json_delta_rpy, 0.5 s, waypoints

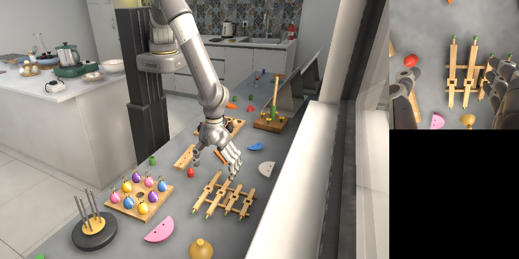R 522 -366 885, 5 -3 -100, 100 3 4, 130, tips 0 -79 176, 30 75 178, 0 75 178, -30 75 178. Base. Camera 840 -1044 1451, -45 76 -48, 87 49 -3

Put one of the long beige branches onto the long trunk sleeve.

{"arm": {"position": {"x": -0.4, "y": 1.5, "z": -20.1}, "grip": 0.63, "thumb": {"thumb_x": 0.0, "thumb_y": 13.4, "thumb_z": -0.8}, "index": {"index_x": 0.0, "index_y": -22.4, "index_z": -0.1}, "middle": {"middle_x": 0.0, "middle_y": -23.3, "middle_z": -0.1}, "ring": {"ring_x": 0.0, "ring_y": -21.2, "ring_z": -0.1}}, "base": {"forward": -0.1, "left": 0.0, "turn_left": 0.0}}
